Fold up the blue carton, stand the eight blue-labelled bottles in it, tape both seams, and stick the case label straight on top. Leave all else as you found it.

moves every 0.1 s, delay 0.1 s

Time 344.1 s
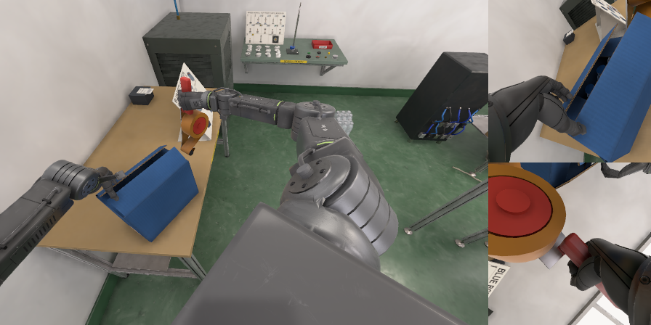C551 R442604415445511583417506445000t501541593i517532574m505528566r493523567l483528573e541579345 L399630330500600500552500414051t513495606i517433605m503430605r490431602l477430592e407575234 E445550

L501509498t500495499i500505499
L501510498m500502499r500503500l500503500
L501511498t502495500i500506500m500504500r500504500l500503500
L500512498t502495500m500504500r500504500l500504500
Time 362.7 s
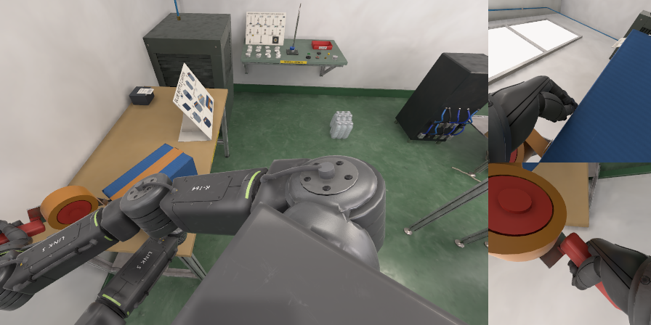C551 R359613300442468575457590505000t499542592i517532573m505529566r493523567l483528573e458586294 L420641338437559550525577440000t512457602i519456606m503458605r490462602l476460592e433607234 E445550

R502513501
R502512501
R502511502
R502508502
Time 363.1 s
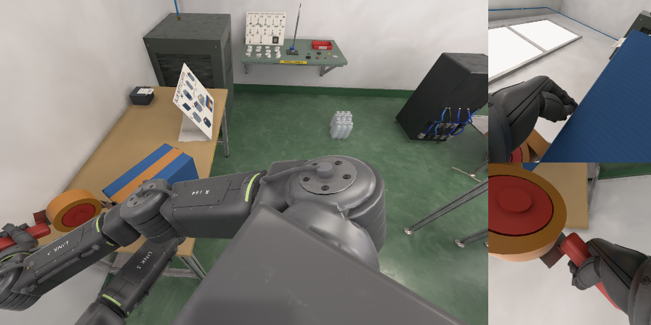C551 R359618300442468575457590505000t499542592i517532573m505529566r493523567l483528573e458588291 L420641338437559550525577440000t512457602i519456606m503458605r490462602l476460592e433607234 E445550

hold
hold
hold
hold
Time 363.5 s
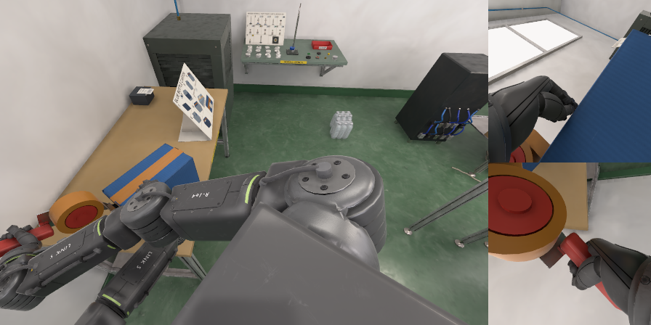C551 R359620300442468575457590505000t499542592i517532573m505529566r493523567l483528573e458589290 L420641338437559550525577440000t512457602i519456606m503458605r490462602l476460592e433607234 E445550

R504498505500500500500
R506496509497500502500
R508492511495500503500
R509489512495499504500
R509487512495499504500
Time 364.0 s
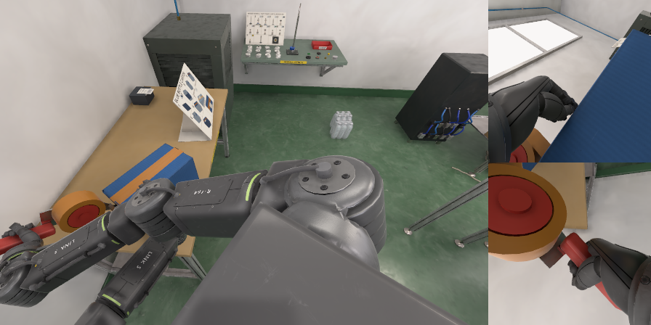C551 R360619302443469576454589501000t499542592i517532573m505529566r493523567l483528573e459589294 L420641338437559550525577440000t512457602i519456606m503458605r490462602l476460592e433607234 E445550

R509487512494499504500
R509486512493500505500
R510485512492500506500
R510484512491500507500
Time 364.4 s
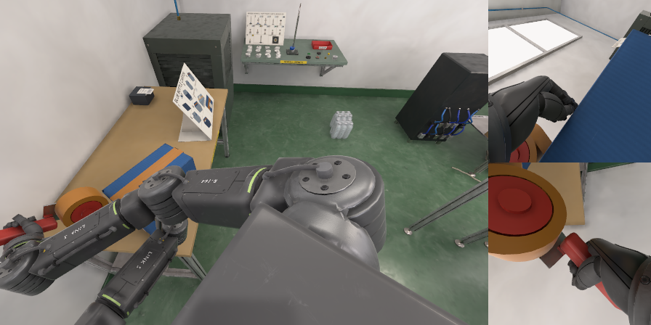C551 R363616305445473579448585493000t499542592i517532573m505529566r493523567l483528573e462589302 L420641338437559550525577440000t512457602i519456606m503458605r490462602l476460592e432607234 E445550

R509483511490500508500e510497523 L501500500
R507480508487500510500e509496520 L508489497499501500500
R504475504485500512500e508496517 L516477494500503500500
R500466499486500511500e503492512 L522467492500505500500i499507497r500498500l500499500
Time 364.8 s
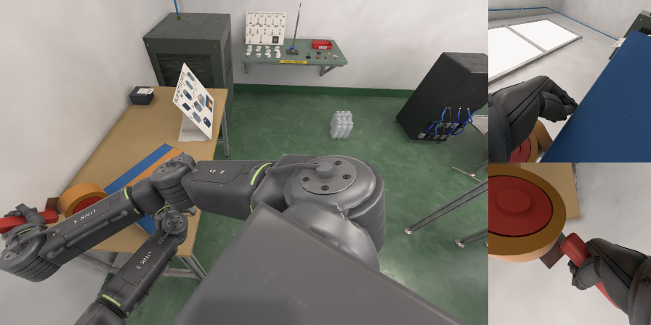C551 R366611308447477582440578483000t499542592i517532573m505529566r493523567l483528573e466589309 L421640338437559550525576440000t512458602i518456606m503458605r490462602l476460592e432607233 E445550

R498457493488500509500e498488507 L523465491500505500500t502499500i499506498r500496500l500496500
R495449490492500506500e493483503 L517474493t502498500i499507498
R493447488494500505500e489480499 L509485495
R493449489496500504500e488479497
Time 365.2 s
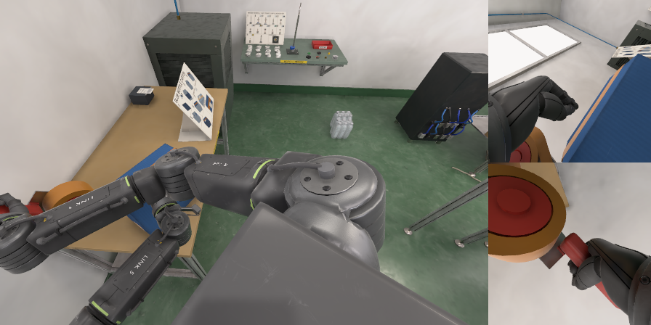C551 R365599308450484585431567471000t499542592i517532573m505529566r493523567l483528573e466586312 L428630336440560553522576439000t512457602i519457606m503458605r490459602l477458592e428607230 E445550

R494455491497500502500e490481497 Lt502498499i498507497m501502499
R496469493498500501500e492485497 Lt501504501i498504498m500500499
R499483495 Lt500505501i499503499
hold
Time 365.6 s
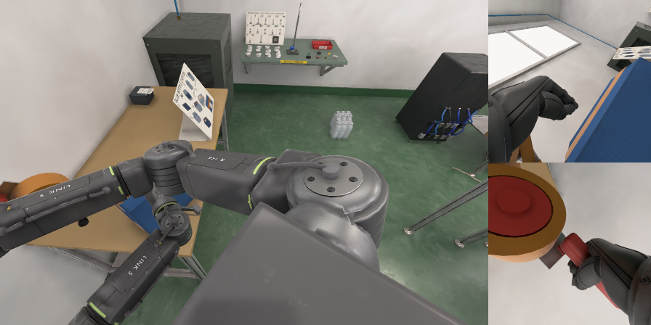C551 R363584305450486586429562468000t499542592i517532573m505529566r493523567l483528573e463580312 L428629335440560553521576439000t512457602i519456606m503458605r490458602l476457592e428607230 E445550

Lt500504501
hold
Lt500504501i500504499
hold
Li500503499
R502499500 L501499501
Lt499504500
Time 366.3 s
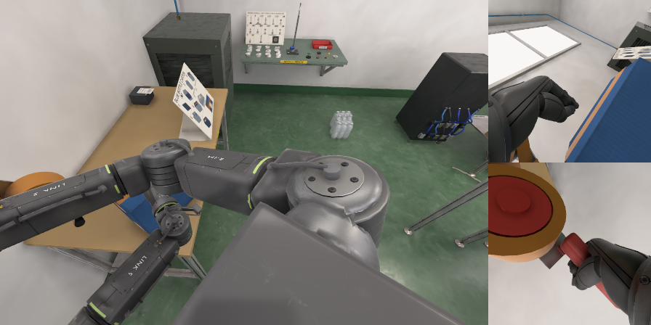C551 R363583304450486586428562468000t499542592i517532573m505529566r493523567l483528573e463579312 L428629335440560553521576439000t512459601i520457606m503459604r490458602l476457592e428607230 E445550

hold
Li500501500m500500501
hold
Lt499503501
hold
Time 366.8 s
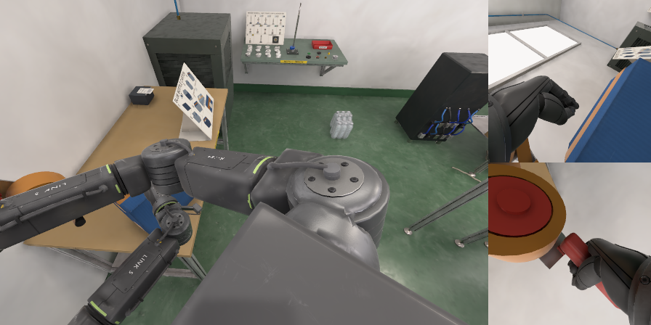C551 R363583305450486586428562468000t499542592i517532573m505529566r493523567l483528573e463579312 L428629336440560553521576439000t512461600i520457606m503460605r490458602l476457592e428607230 E445550

R502498504 L496497492499500499500
R504497514 L488493480497500496500
R507495526 L477488464495499493500
R511493536 L466484450492499490500m500499500e458494454
R516492542 L459480440490499488500e453488445
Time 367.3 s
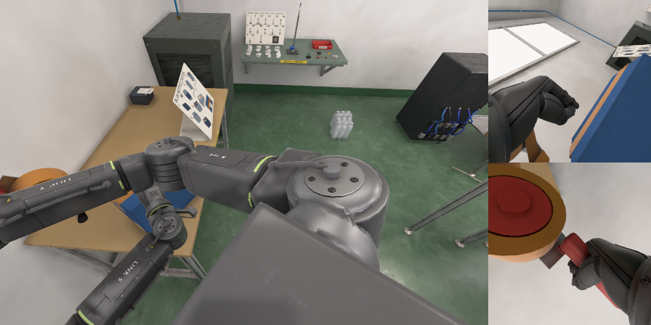C551 R364583308450486586428562468000t499542592i517532573m505529566r493523567l483528573e464579314 L425628331442563551524573436000t512461600i520457606m503460605r490458602l476457592e423607225 E445550

R521492544 L456478435489498487500e452481441
R526492544 L455477433489498486500e456476438
R529492543 L455477433489498486500e461471437
R533491542 L454476433489498486500e465465436
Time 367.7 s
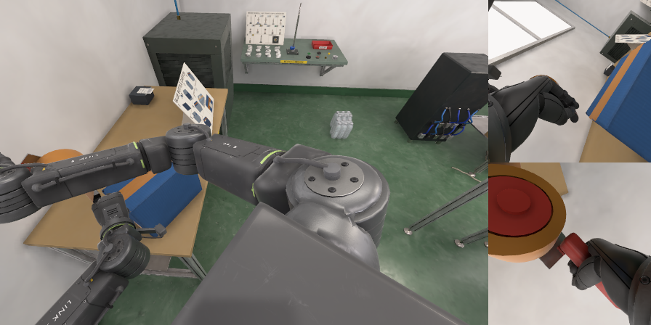C551 R370581323450486585428562468000t499542592i517532573m505529566r493523567l483528573e473579325 L411622311451577542535561429000t512461600i520457606m503460604r490458602l476457592e408602207 E445550

R536492539 L455476432488498486500e470461435
R540491536 L454477432488498486500e476456434
R543492532 L454477432488498486500t498503501i500501500e483454435
R547491529 L454477433488498486500e489451434
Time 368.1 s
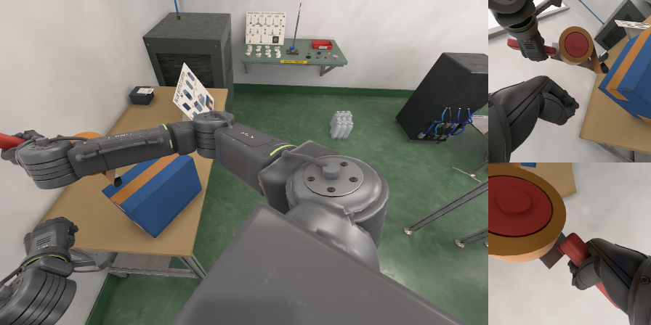C551 R381578336450486585428562468000t499542592i517532573m505529566r493523567l483528573e485578335 L396615288464588531545545423000t512461600i520457606m503460604r490458602l476457592e398590185 E445550

R551492525 L455477432488498486500e496451438
R554491523 L455477433489498486500e503453441
R556492520 L454477433489498485500e508455447
R557492516 L454477433489498485500
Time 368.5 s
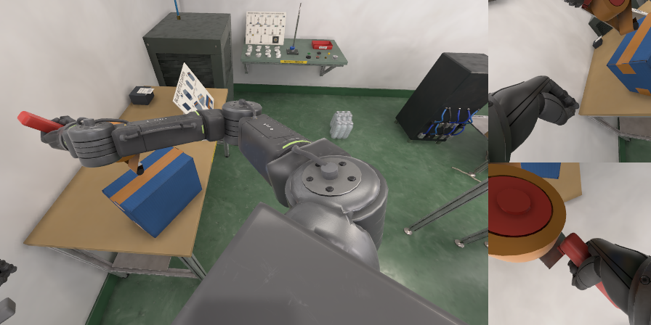C551 R397576345450486585428562468000t499542592i517532573m505529566r493523567l483528573e501577344 L381609266478596518552527419000t512461600i520458606m503460604r490458602l476457592e395575164 E445550

R558492512 L454477434489498486500i500499500
R554493508 L459479440490498487500
R547494504 L466482450492499490500
R534495501 L476487464494499492500i500499500
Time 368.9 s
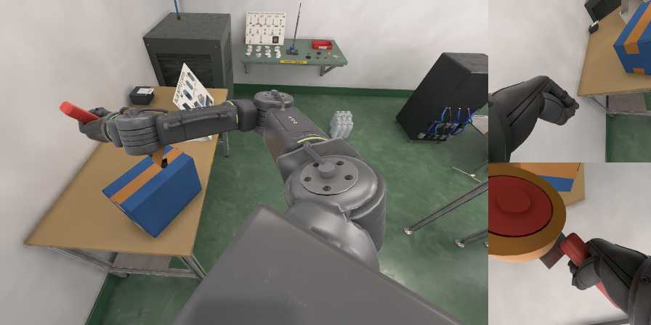C551 R415574350450486585428562468000t499542592i517532573m505529566r493523567l483528573e519574349 L366602245493600505556508418000t512461600i520458605m503460604r490458602l476457592e399563150 E445550

R520497500
L495497491t498503500
hold
hold
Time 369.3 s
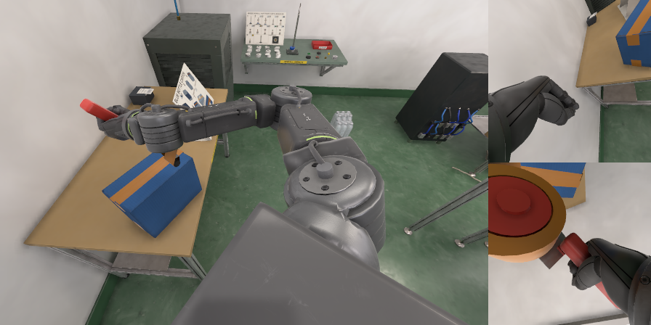C551 R423573350450486585428562468000t499542592i517532573m505529566r493523567l483528573e527572350 L360599236500600500557500418000t512461600i520458605m503460604r490458602l476457592e401561147 E445550

hold
Lt498503501
Li501498501 B500498503
B499493507
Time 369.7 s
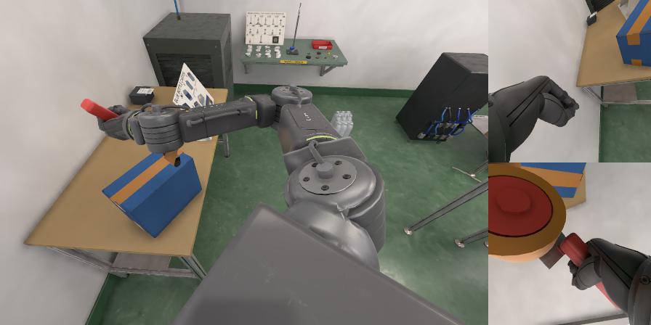C551 R423573350450486586428562468000t499542592i517532573m505529566r493523567l483528573e527572350 L360599236500600500557500418000t512462600i520459605m503460604r490458602l476457592e401561147 E445550

B498488512
B497483517
R504499502 B496478523
L503498501 B496472528
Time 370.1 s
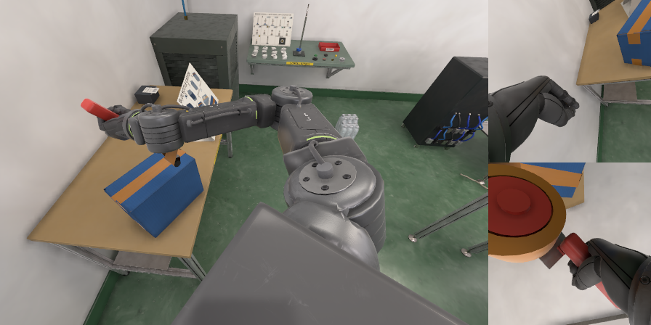C551 R423573350450486586428562469000t499542592i517532573m505529566r493523567l483528573e528572349 L360599236500600500557500418000t512462600i521457606m503460604r490458602l476457592e400561147 E445550

B495468533
B495464537
Li499500500 B494459542
B494455547
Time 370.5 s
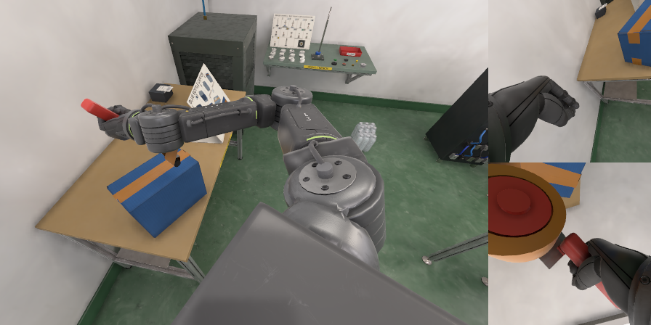C551 R423573350450486586428562469000t499542592i517532573m505529566r493523567l483528573e528572348 L360599236500600500557500418000t512462600i521457606m503460604r490458602l476457592e398561147 E445550

B494451551
Li500501500 B494447554
B493443558
B492440561
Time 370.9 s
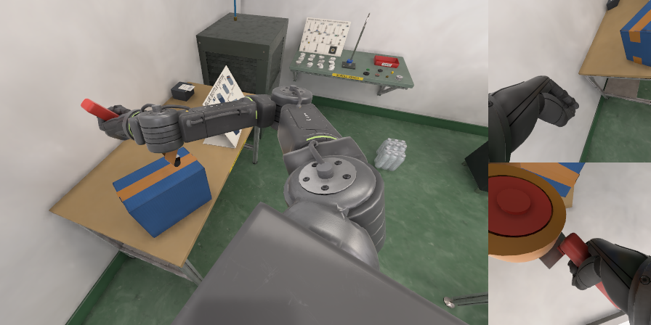C551 R423573350450486586428562469000t499542592i517532573m505529566r493523567l483528573e528572348 L360599236500600500557500418000t512462600i520457606m503460604r490458602l476457592e397561147 E445550

B492438564
B493435567
B493432570
Lt497502501 B492430572
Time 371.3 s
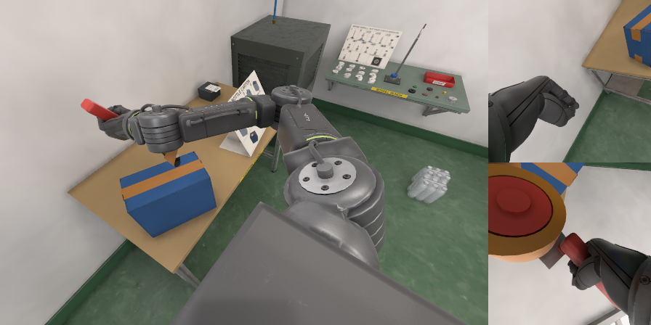C551 R423573350450486586428562469000t499542592i517532573m505529566r493523567l483528573e527572347 L360599236500600500557500418000t512462600i520457606m503460604r490458602l476457592e396561148 E445550

B492429573
Li499501500 B492427574
B492426576
B492426577
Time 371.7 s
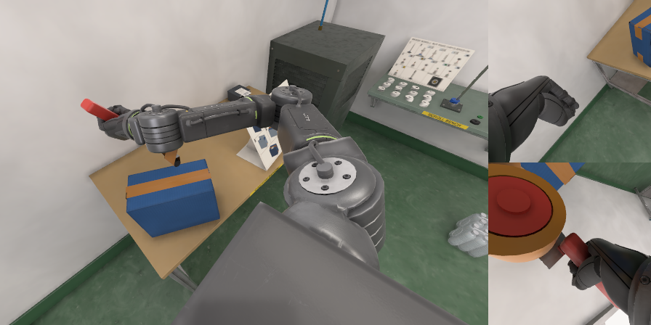C551 R423573350450486586428562469000t499542592i517532573m505529566r493523567l483528573e527572347 L360599236500600500557500418000t512462600i520457606m503460604r490458602l476457592e396561148 E445550

B492425577
B492425576
B492426576
B492427575
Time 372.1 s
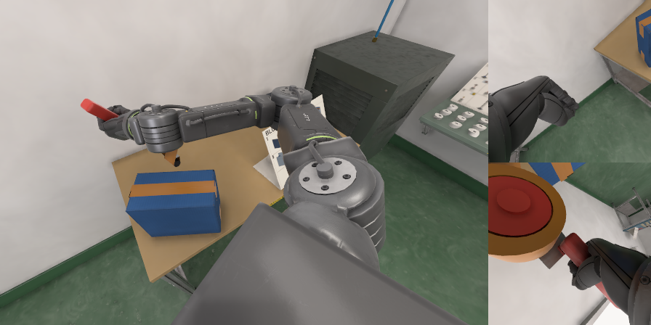C551 R423573350450486586428562469000t499542592i517532573m505529566r493523567l483528573e527572347 L360599236500600500557500418000t512462600i519458606m503460604r490458602l476457592e395561147 E445550

B492427574
B492429573
B493431571
B493433569
